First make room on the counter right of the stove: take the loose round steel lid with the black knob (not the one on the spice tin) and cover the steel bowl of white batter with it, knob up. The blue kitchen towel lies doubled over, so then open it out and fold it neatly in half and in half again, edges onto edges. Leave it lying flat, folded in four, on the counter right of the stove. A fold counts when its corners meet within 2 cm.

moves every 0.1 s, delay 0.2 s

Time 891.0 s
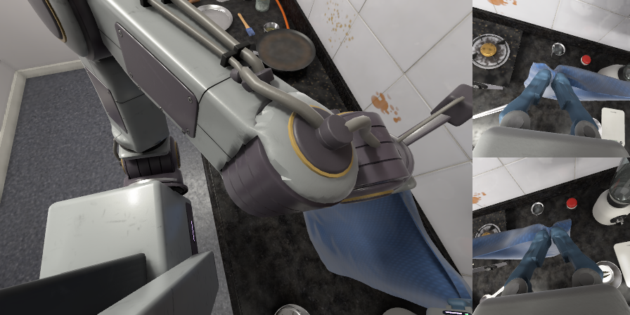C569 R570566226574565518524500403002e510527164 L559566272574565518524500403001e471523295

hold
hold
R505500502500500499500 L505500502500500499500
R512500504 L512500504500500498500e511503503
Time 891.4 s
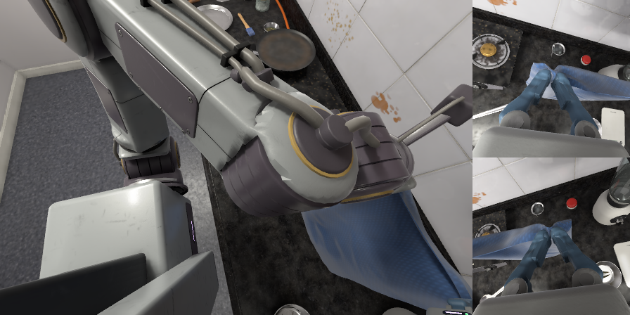C569 R570566226574565518524500403002e510527164 L559566272574565518524500403001e471523295

R525500508501500497500 L524500508501500497500e523507507
R536500512502499495500 L536500512501499495500e532512509
R548500517502499493500 L547500516502499493500e536514506
R555501519502499492500 L554501519502499492500
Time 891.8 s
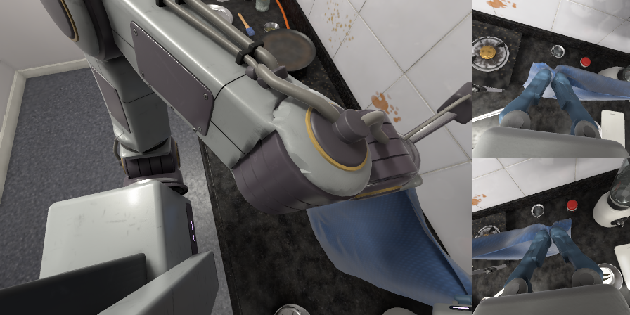C569 R575567228575563518524500403002e513527167 L564567274575563519524500403001e477525297

R558501520502499492500 L556501520502499492500
R555502518502499492500 L554503518502500492500
R549505516502499493500 L548504516501500493500
R543507513502499494500 L542507513501500494500
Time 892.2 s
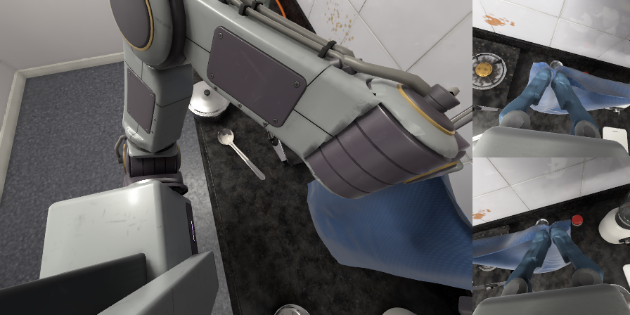C569 R593567235579558520525500403002e521532176 L581567280579557521526500403001e489530296

R536509510502499495500 L536509511501500495500
R531511508 L530512508
R522516506500500499500 L522516505500500499500
R513521504500500501500 L513521503500500501500
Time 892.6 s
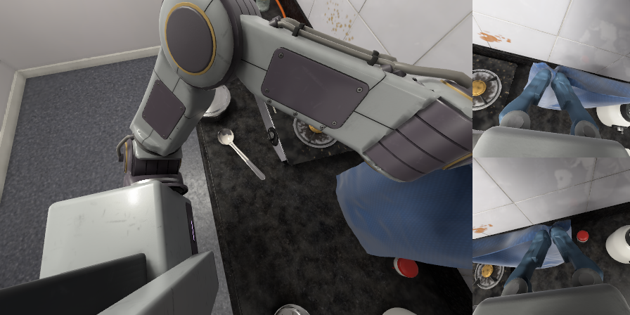C569 R607569239582552522525500403002e527537182 L595570284582553522526500403001e497535295

R502527501499500504500 L502527500499500504500
R491533497498500507500 L491532497498500507500
R480537495497500511500 L481537495497500510500
R472539493497500513500 L472539493497500513500
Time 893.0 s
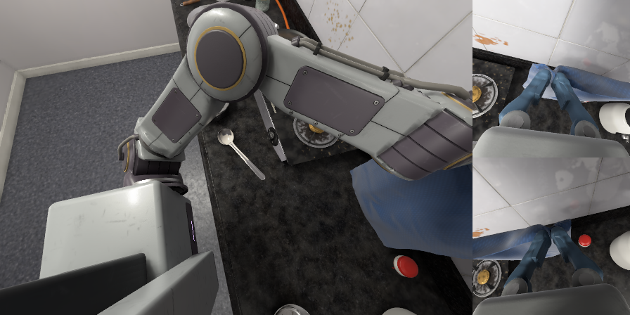C569 R610578240581555521525500403002e530540183 L598578285581555522526500403002e500538295

R464540491496500515500 L464540491496500515500
R457541489496500516500e502500485 L457541489496500516500
R452541487496500517500 L452541488496500517500
R449542487496500518500 L449542487496500518500
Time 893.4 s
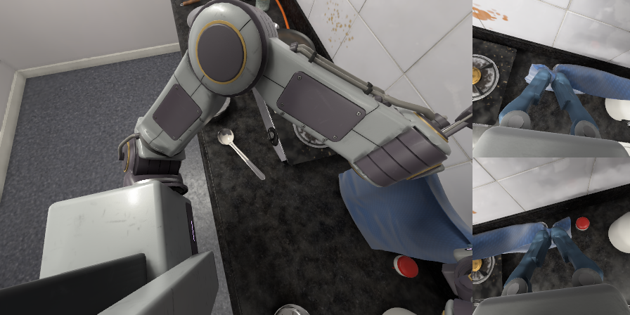C569 R600592237572567519525500403002e530539180 L588591282571567519526500403001e499537298

R448543486495500518500 L447543487495500519500
R447544486495500519500 L447544487495500519500
R447546486495500519500 L446546487495500519500
R446548486495500520500 L447548487495500520500
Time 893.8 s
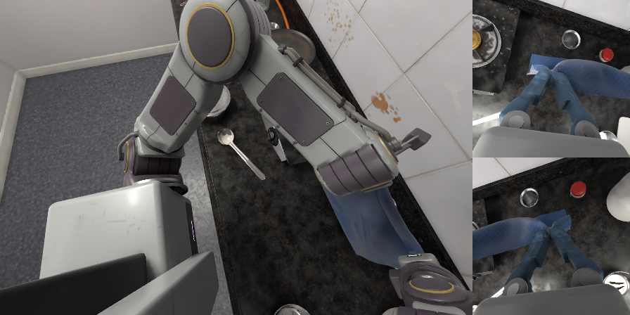C569 R585604233559579516526500403002e531540175 L573604278559579516526500403002e497537301

R446549486494500520500 L446549487495500520500
R446550486495500520500 L446549487495500520500
R446550486495500520500 L446549486495500520500
R446550486495500520500e516520501 L446550486495500520500
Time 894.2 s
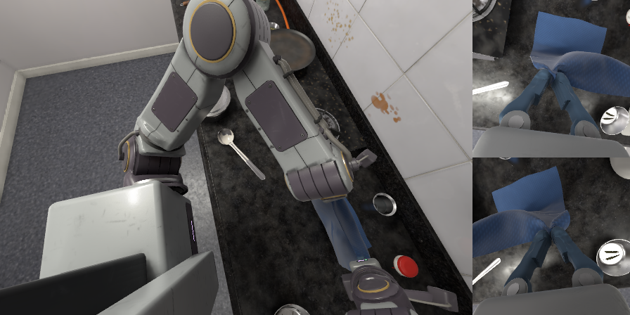C569 R565622228538592510525500403002e533542174 L553622273538592510526500403002e499539303

R446549487495500519500e517523504 L446550486495500519500
R446549487495500518500 L447550487496500518500
R447549487496500517500 L447550487496500516500
R448550486496500515500 L448550487496500515500
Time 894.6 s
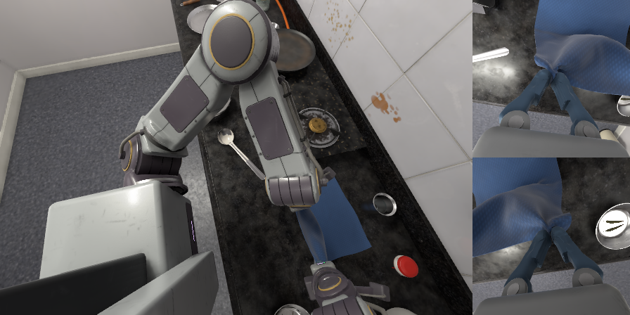C569 R547639223518598504525500403002e539549175 L535639269518598505526500403001e504546304

R449550487497500513500 L449549487496500513500
R450549487497500511500 L450549487497500512500
R452548488498500509500 L452548488497500509500e525541487
R454547488499500506500 L454547488e524545482
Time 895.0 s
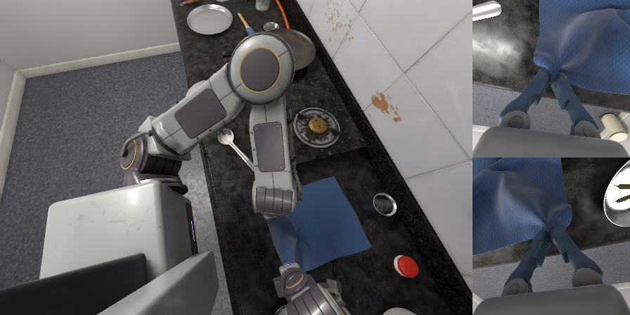C569 R530655219503600500525499403002e544560181 L518655264502600501526500403001e513556301

R457545489 L457545489e522546479
R460543490501500500500 L460543490500500499500e519547473
R465539491501499498500 L465539491
R469534492 L469534492500500498500e510546476
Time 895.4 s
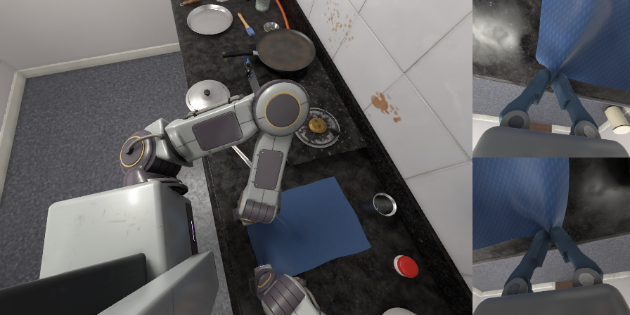C569 R517669215497600499525500403002e547574190 L505669261497600499526500403002e521571294

R475527494501500498500 L475527493500500498500e506539481
R480520495 L480520495
R486513496 L486513496
R491508497 L491508498
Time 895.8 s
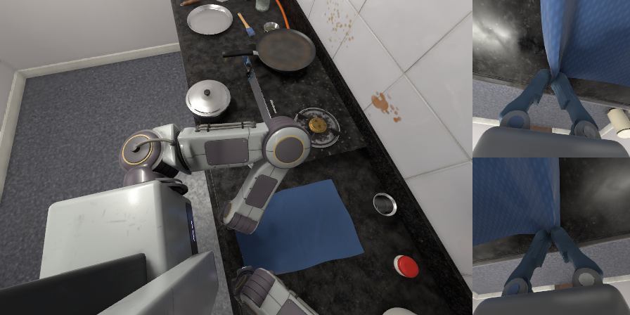C569 R506682213500600500525500403002e546586198 L494681258500600500526500403001e523585287

R496504499
L499502500
hold
hold
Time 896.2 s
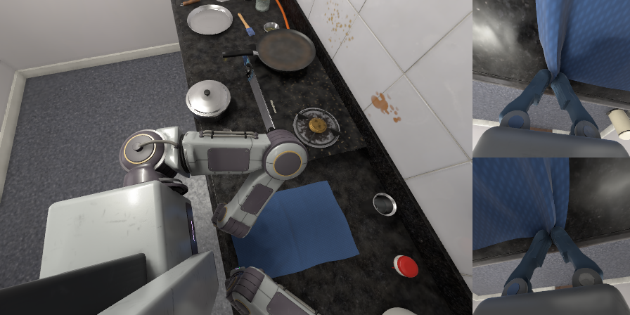C569 R504684212500600500525500403002e545589200 L492684257500600500526500403001e523588285

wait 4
R500501499 L500501501
R500502498500500500510e502504496 L499501502500500500510
R501502496500500500509 L499502504500500500509
R501502494500500500520 L498502506500500500520
R502501492 L498501508
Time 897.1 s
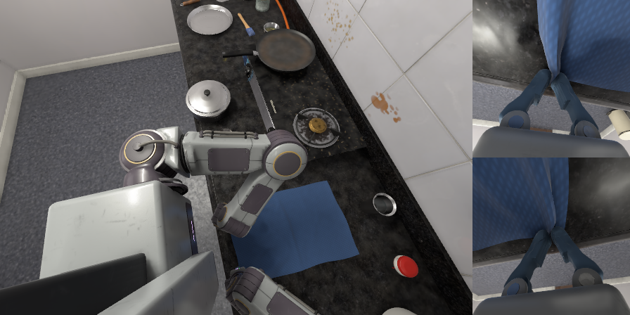C569 R504684211500600500525500403006e545590199 L492684258500600500526500403008e523588286

R502502490500500500524 L497501509500500500522
R503502489 L497501510
R503502489500500500521 L497501510500500500520
R503498490 L498497509
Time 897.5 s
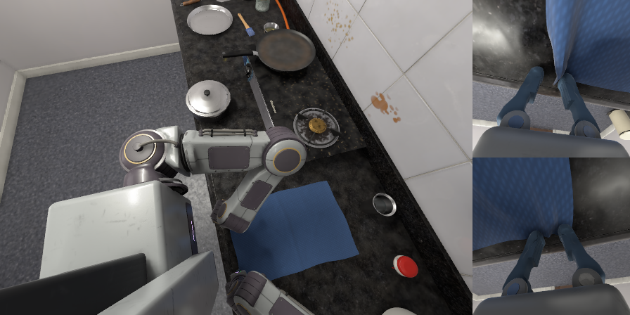C569 R505684208500600500525500403031e546590196 L491684261500600500526500403032e523588288

R503492491500499500500 L499492508
R506484495500497500500 L503483507501498500500
R510477500500494500500 L508477506500494500500
R516478503500489500500 L515478505500489500500
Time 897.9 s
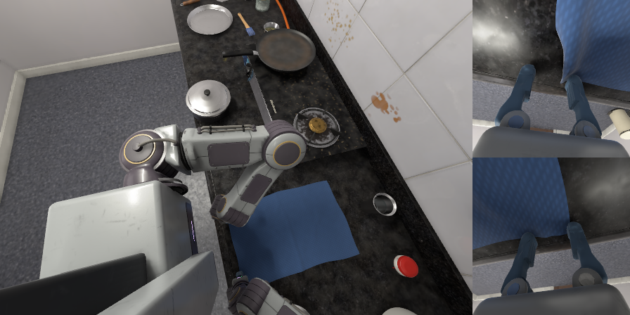C569 R506681206500600500526500404040e547587193 L491681263500600500526500404040e523585291

R521482505500484500500 L521482505500484501500
R525486506500480500500 L525486506500480501500
R527488507500478500500 L527488507500478500500
R528489507500477500500e500483481 L528489507500477500500
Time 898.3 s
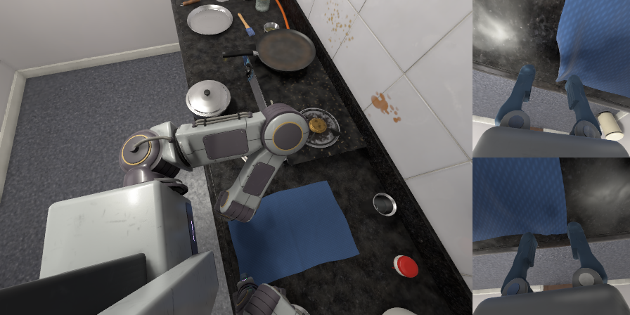C569 R513674207500600500544500410040e548577188 L498674266500600500544500410040e521576297

R528489507500477500500 L528490507500477500500
R528490507499476500500 L528490507500477500500e491489519
R528490508500476500500 L528490507500477500500
R527492508500477500500 L527491508500477500500
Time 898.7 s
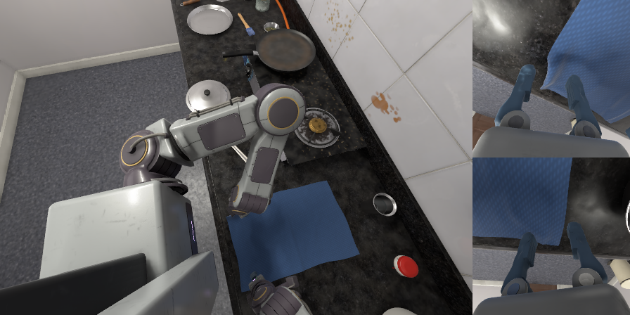C569 R523671210500600500567500426040e548571183 L507671268500600500566500425040e518571303

R527494508500477500500 L527494509500476500500
R526496509500477500500 L526496509500476500500
R526497510500477499500 L526497510500476500500
R525497510500477499500 L525497510501477500500
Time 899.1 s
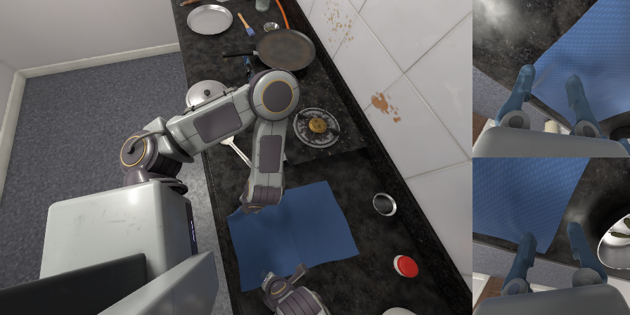C569 R530669212499600500583500444040e547567181 L515669271500600500582500443040e515569308

R525498510500476500500 L525498510501477500500
R525498510500476500500 L525498509500477499500
R526498510500476500500 L525498509500477499500
R525497510500477499500 L525498510500477499500
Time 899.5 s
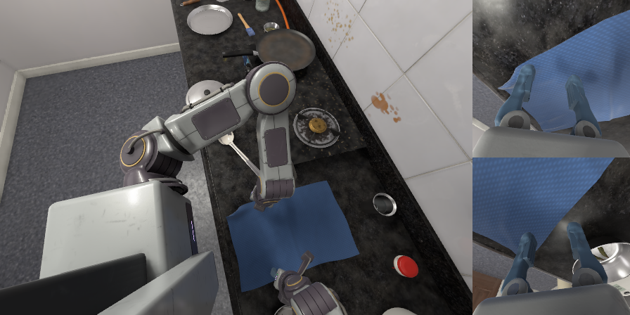C569 R539668216500600500595500468040e546566182 L524668274499600500595501468040e514568311

R525498510500477499500 L525498510500477500500
R525498510500477500500 L525498509500477500500
R525498510500477500500e499501507 L525498509500477500500
R525498509500477500500 L524498509500477500500
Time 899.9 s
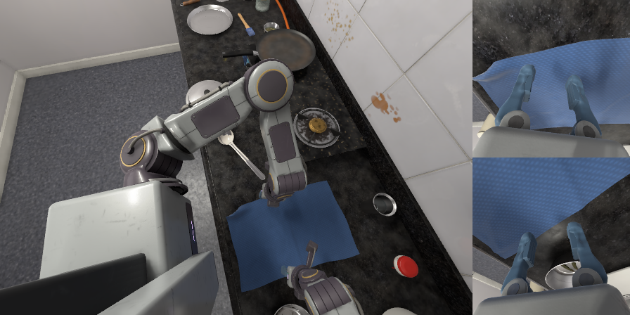C569 R548667220500600499600500498040e546564185 L533667278500600500600500498040e514569312

R523498509500479500500 L523498509500478500500
R518498507501483500500 L519498507500483499500
R513499506501488499500 L514499505500488499500
R507499503500493499500
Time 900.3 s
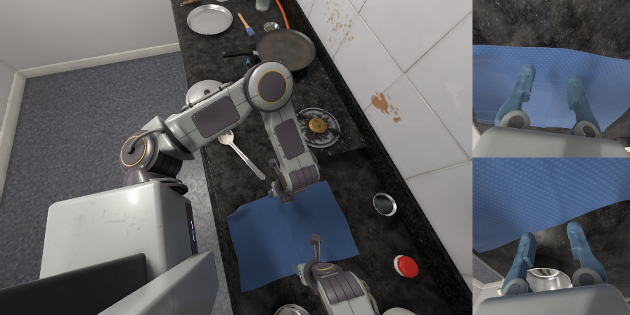C569 R555667222500600499598501520040e545565187 L540667280500600500598500519040e514570312

R503500501 L503500501500497500500
R501500500500499500500
hold
hold
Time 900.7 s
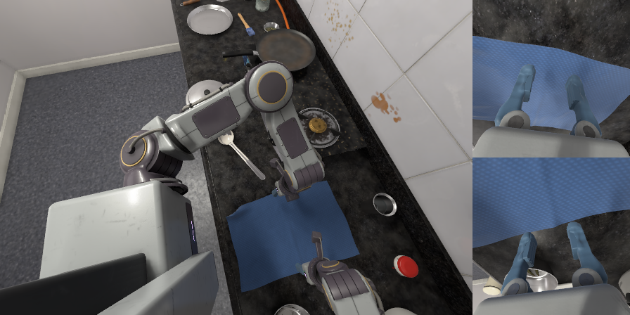C569 R557666223500600500597500526040e545564188 L542666281500600500597500525040e514570312

hold
R500506499 L500506499
R500514496 L501514499
R500527493500501500500 L501527497
R500536490 L501536496501501500500
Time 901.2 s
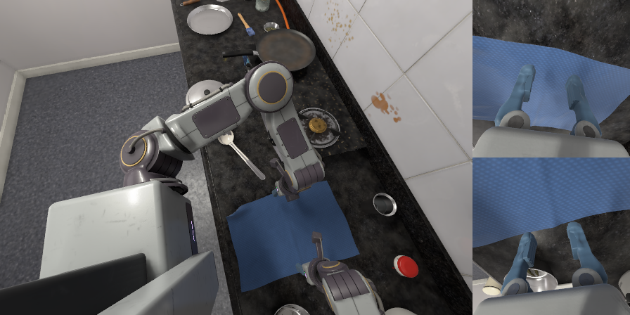C569 R557668223500600500597500526040e545566188 L542668281500600500597500525040e515571312

R500539490500502500500 L501539496
R500535492 L500535497
R500526495 L500526498
R500516498 L500517499
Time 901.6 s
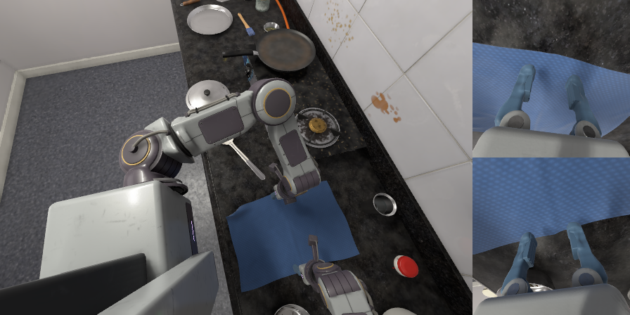C569 R557679220500600500597500524040e547575189 L542679280499600500597501524040e518580308

R500508499
hold
hold
R500504499500500500493 L500503500500500500492
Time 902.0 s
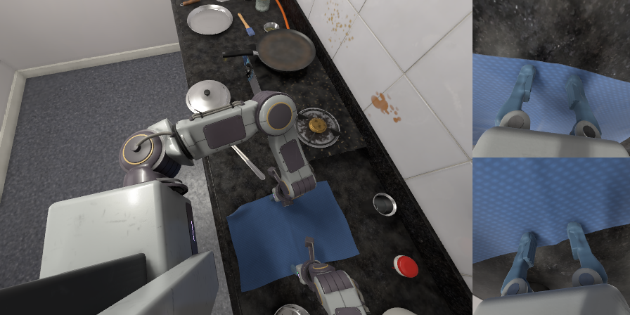C569 R557684219500600500597500524040e548577189 L542684279500600501597500524040e518583307

hold
R500504499500500500492
R500504499500500500504
R499504499500500500510 L499503500
hold
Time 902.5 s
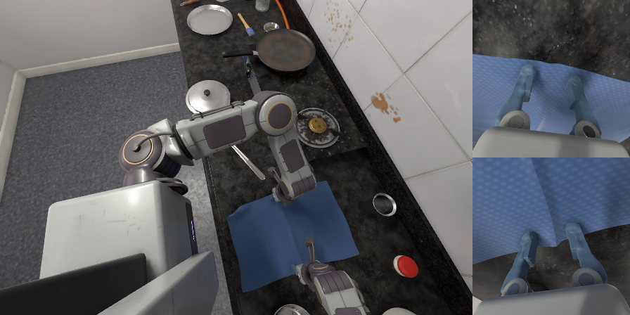C569 R558684219500600500597500524033e548577189 L543684279500600501597500524032e518583307

R498504499500500500490 L499503500500500500490
R498504500500500501490 L499503500500500500490
R499504500500500500490 L500502500500500500490
R500504500500500500490 L500502500500500500490
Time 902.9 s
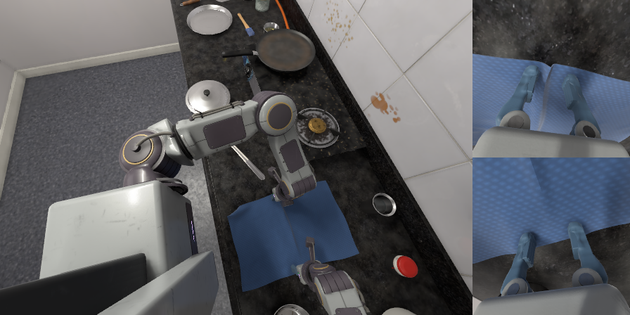C569 R558684219500600500597500524039e548577189 L543684279500600501597500524022e518583307

R500504500500500500490 L501502501500500500491
R500503500500500500490 L501501501500500500493
R500503500500500500490
R500503500500500500490 L500501500500500500497
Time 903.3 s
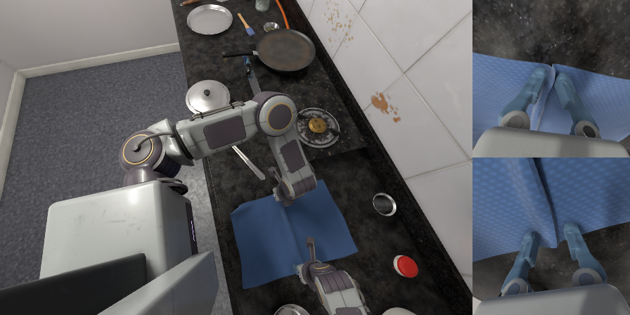C569 R558684219500600500597500524030e548577189 L543684280500600501597500524008e518583307

R500503500500500500490
R500503500500500500491
R499502500500500500494 L500500500
R499502500
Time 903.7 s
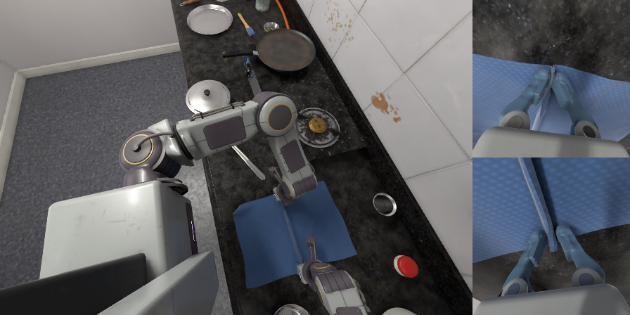C569 R559684219501600500597500524011e548578190 L543684280500600501597500524002e519583307

R499501500500500501495
hold
hold
hold
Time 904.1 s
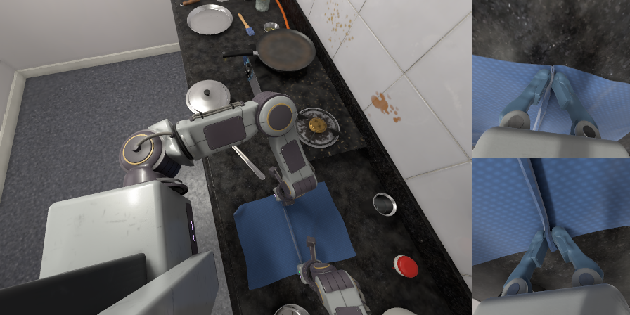C569 R558684219500600500597500524003e548578190 L543684280500600501597500524002e519583307

hold
hold
R499500500 L500499500
R499495500 L500494500
R499486500 L500485500
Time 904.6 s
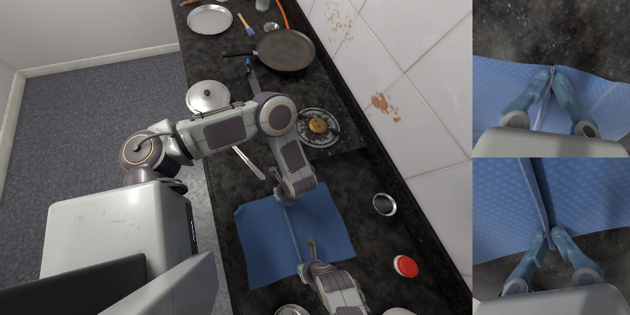C569 R558684219500600500597500524002e548578190 L543684280500600501597500524002e519583307

R500473500e498479491 L500472500e495482509
R501459500e496469488 L500459500
R501448500500500500500e492460485 L500448500
R500440500e488455485 L500441500
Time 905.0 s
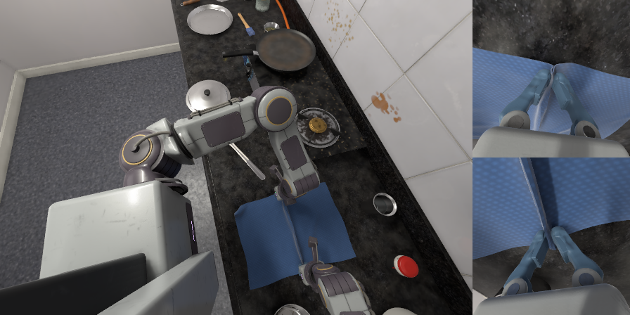C569 R558676219500600500597500524002e547572187 L543676280501600500597499524002e517578309

R500436500e484454484 L500437500
R500434500e481455484 L499435500
R501435500 L500435501
R502436501 L502436501
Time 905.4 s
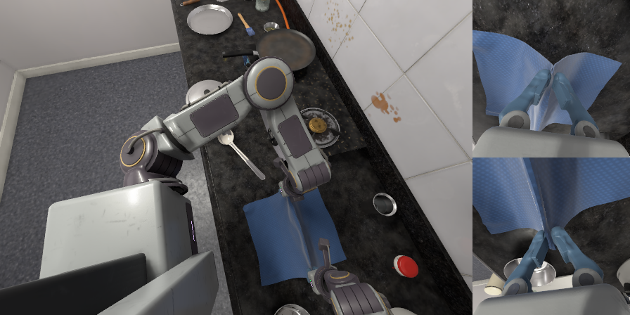C569 R558653219501600501597499524002e543557182 L543653280501600500597499524002e512564312

R507442502 L507442502
R516451504 L515451504
R526463506 L525464506500499501500
R535476509500499500500 L534476509
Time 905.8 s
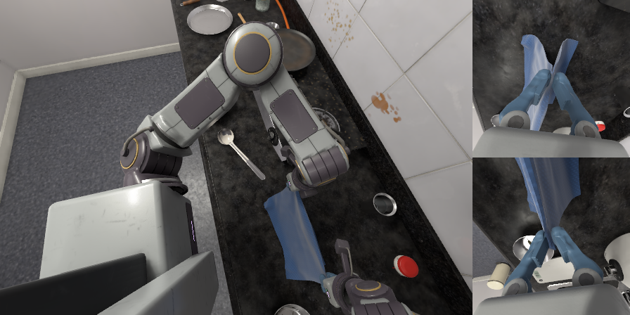C569 R561636220500600500597499524002e536545178 L545636280500600500597500524002e506553312

R541486511 L539487510500499500500
R543494512500499500500 L542494511
R541499511 L539499510500499499500
R535502509500499499500 L534501508
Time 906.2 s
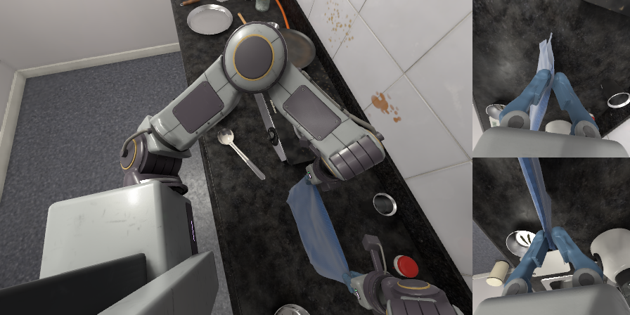C569 R573630223499600500597501525002e535546184 L557630284499600500597501525002e509552306

R527503506 L526503506
R517503504 L517503504
R510502502 L510503503
hold
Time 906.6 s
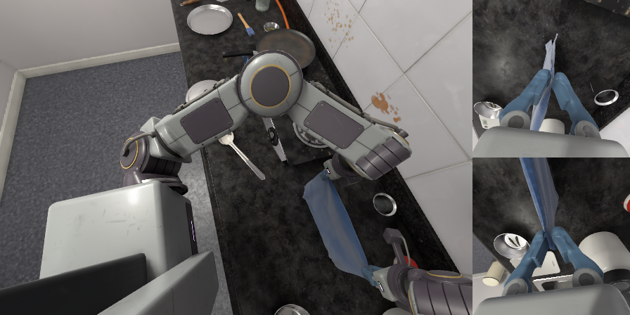C569 R583630226500600500597500525002e537551191 L567630286500600500597500526002e513555299

R502501501
hold
L500500500
hold
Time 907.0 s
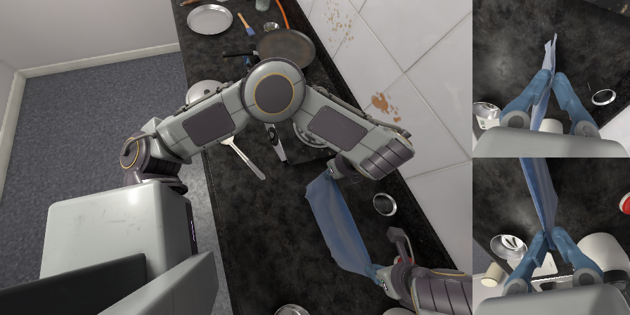C569 R584631226500600500597500526002e538552192 L568631286500600500597500526002e514556299

hold
hold
hold
hold
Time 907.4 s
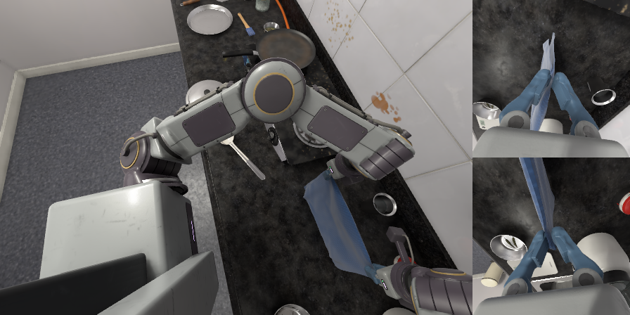C569 R584631226500600500597500526002e538552192 L568631286500600500597500526002e514556299

R498502499 L498502499
R495504498 L495504498
R488508497500500499500 L489508497500500499500
R482511495 L482511495
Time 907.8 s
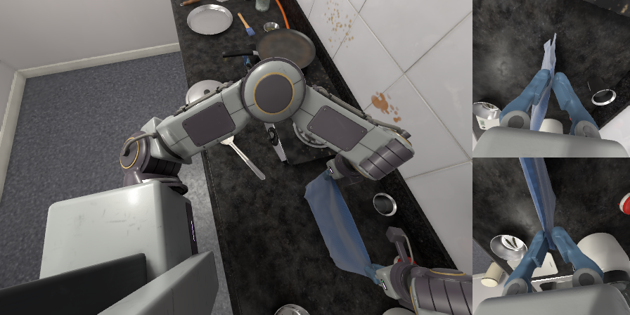C569 R583631226500600500597500525002e538552191 L567631286500600500597500526002e514556299

R474512493500500498500e501493480 L475512494500500498500
R469512492501500497500e500492477 L469512492501500497500
R464512491501500497500 L464512491501500496500
R461514490501500497500 L461514490501500496500
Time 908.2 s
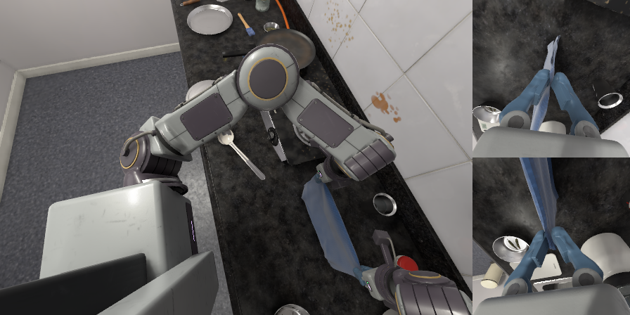C569 R575636223503600501597496525002e538550185 L559636284503600501597496526002e511555306

R459516489501500496500 L459517489500500496500
R457520489501500496500 L457520489501500497500
R456524489501500496500 L455524489501501496500
R454529488501500496500 L454528489501501496500
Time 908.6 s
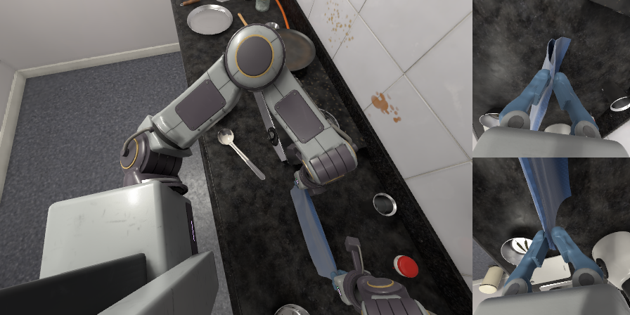C569 R563640220508600502596492525002e537547179 L547641280508600502596492526002e507555313

R454532488501500496500 L454533489501500496500
R455535488501500496500 L455536488501500496500e511519501
R457539489501500496500 L457539489501500496500
R459542490501500497500e515529520 L460541490500500496500
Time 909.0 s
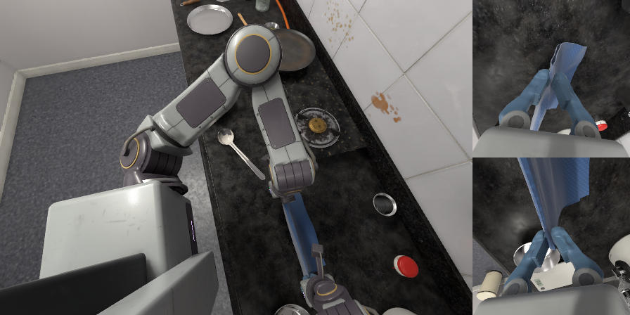C569 R548651216513599503596487525002e539549179 L532651277513599504596487525002e508559314

R462543491501500497500 L463543491500500497500
R466542491501500497500 L466543491500500497500
R472540493501500497500 L472540493
R477537494 L477537494501500498500
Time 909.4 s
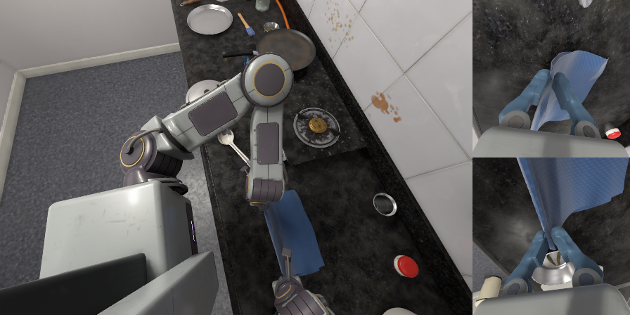C569 R535665213517598504595483525002e543560187 L519665273517598504595483525002e515569310

R482534496501499498500 L482534496501500498500
R486530496 L486530496
R489524497 L490524497
R493517498 L493517498500500499500
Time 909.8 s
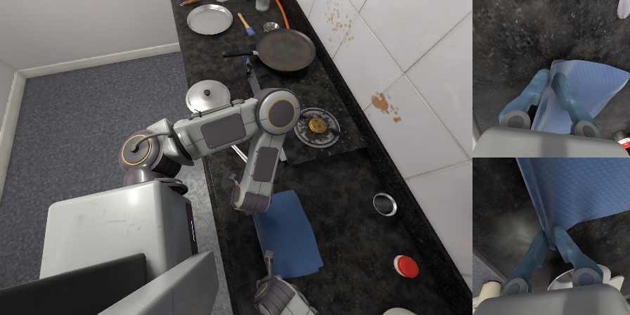C569 R528677211519598505595480525002e545572195 L512677271519598505595480525002e520581304

R496509499 L496509499
L498504500
hold
hold
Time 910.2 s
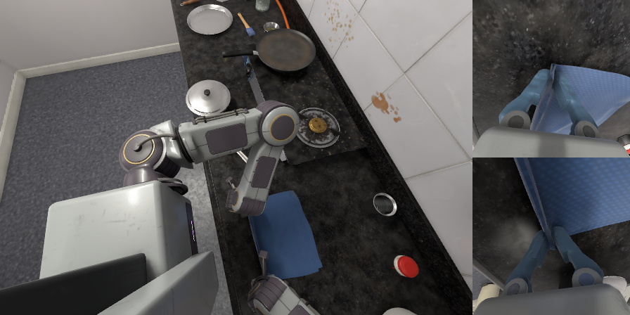C569 R526682211519598505595480525002e546577197 L510682271520598505595479525002e520585303

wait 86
R502495500 L502494500
R505487501500500501500 L505487501499500501500
R510475502499501502500e500473484 L509475502499500503500
R514464504499501504500e497461477 L513464504499500505500
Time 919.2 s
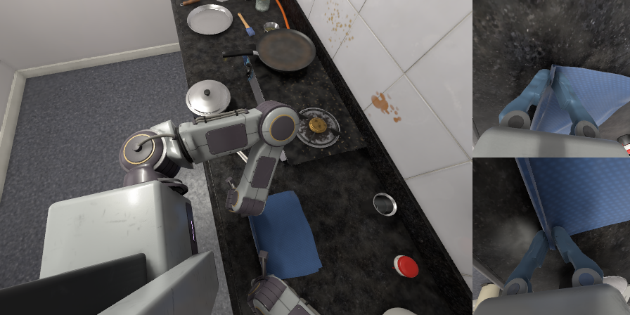C569 R527680211519598505595480525002e545575196 L511680271520598505595480525002e520584303

R516456505499500505500e493453472 L517455505499500506500
R518451505499500506500e489450469 L518451505499501506500
R519449506499500506500e485453467 L519450505498500506500
R521449506498500506500 L520450505498500506500
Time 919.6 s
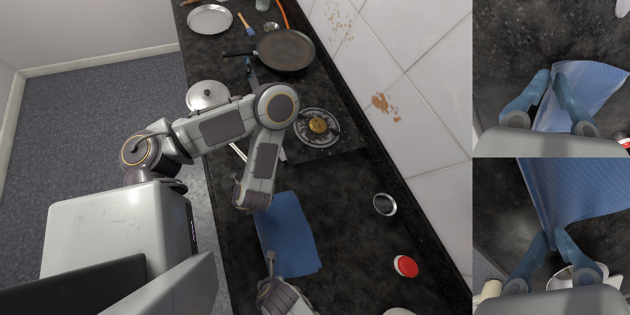C569 R531669212515599504596484525002e544561188 L515669272515599504595485526002e515570309

R523450506498500506500 L523450506498500506500e473466519
R525451507499500505500 L525451506499500506500e476471514
R527452507499500505500 L527452507499500505500
R528453507499500505500 L528453507499500505500
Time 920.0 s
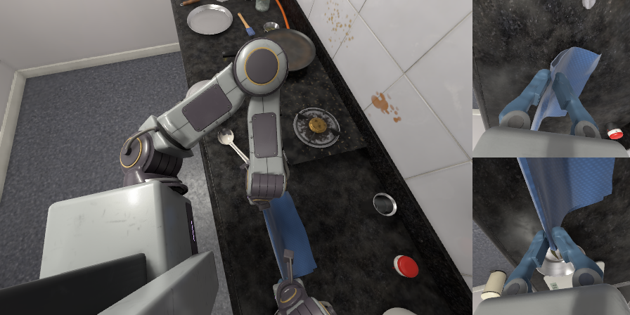C569 R538652214509600502596491525002e538548177 L522652274509600502596491525002e507558316

R530454508499500505500 L529454507499500505500
R531457508499500504500 L531457507499500505500
R534466509499500503500 L534466508
R537476509499500502500 L538476509
